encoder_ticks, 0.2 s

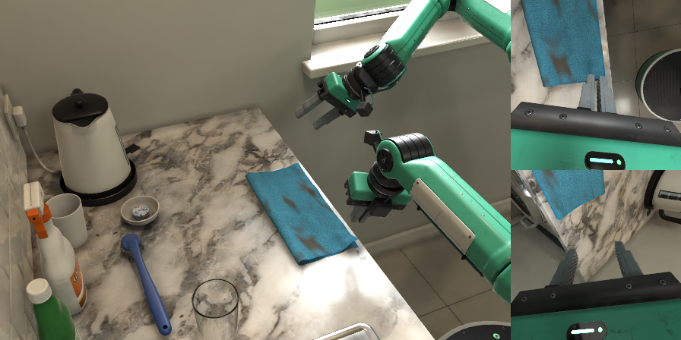R joints 57 99 -67 132 -138 63 -32, 482 -533 1052, 63 -34 -70, 75 0 67, 56. L joints 81 -5 -87 84 -104 73 -20, 510 -249 998, 9 -33 -94, -93 30 -19, 5. Torso joints 679. Camera 964 336 1697, -28 -72 -63, -93 37 0
2693,3176,1286,3551,474,2767,1679,56,2973,1986,1059,3004,864,2882,1820,5,679

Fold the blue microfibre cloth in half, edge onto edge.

2693,3176,1286,3551,474,2767,1679,56,2979,1949,1047,2945,892,2931,1845,8,679
